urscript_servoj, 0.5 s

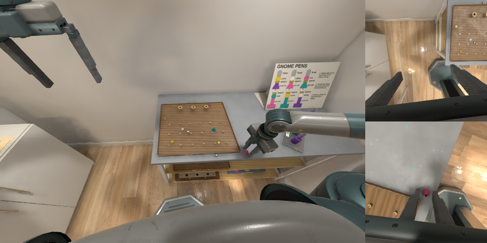R joints 71 83 -100 138 -114 73 -34, 337 -405 851, 0 0 -100, -100 -6 0, 33. L joints 113 47 -79 110 -65 109 -111, 504 249 1249, 0 0 -100, 0 -100 0, 128. Torso joints 740. Base. Camera 128 -14 1458, 61 -11 -79, -18 -98 0
servoj([1.2316, 1.4559, -1.7398, 2.4153, -1.9858, 1.2727, -0.6016]) # right
rq_move(190) # right
servoj([1.9730, 0.8194, -1.3873, 1.9145, -1.1305, 1.9104, -1.9441]) # left
rq_move(0) # left
set_torso([0.740])
set_base([0.000, 0.000, 0.0000])

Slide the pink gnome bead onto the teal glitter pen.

servoj([1.1991, 1.4430, -1.7559, 2.3980, -2.0266, 1.2417, -0.5907]) # right
set_base([0.000, 0.000, 0.0001])
